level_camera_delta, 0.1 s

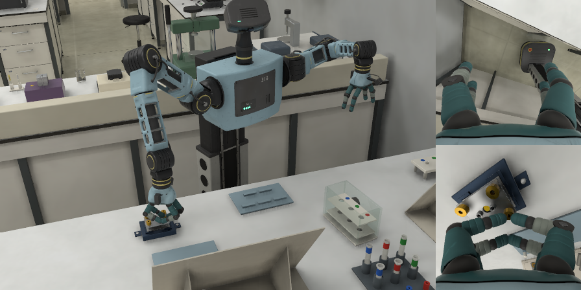R -211 935 1200, -4 99 -13, 98 1 -22, 4, tips 19 -10 110, 19 11 110, -19 6 107, -19 -6 107. L 535 777 1732, 0 100 0, -81 0 -59, 112, tips 19 66 131, 19 -66 131, -19 -66 131, -19 66 131. Base. Camera 988, -2 48 88, 100 4 0

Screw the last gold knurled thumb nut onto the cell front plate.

R490500506499568501496t500504498i500495497m500497498r500503498 L500500500500500500500 B500500500
